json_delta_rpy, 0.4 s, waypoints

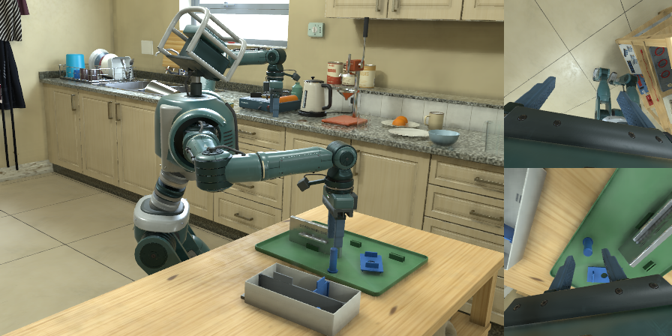R 386 -498 94, 0 0 -100, -5 100 0, 48. L 316 333 270, 0 0 -100, 0 -100 0, 110. Base. Camera 90 -1708 599, 7 96 -26, 100 -6 3

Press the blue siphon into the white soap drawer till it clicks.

{"right": {"position": {"x": 0.0, "y": -1.4, "z": -30.9}, "grip": 0.29}}
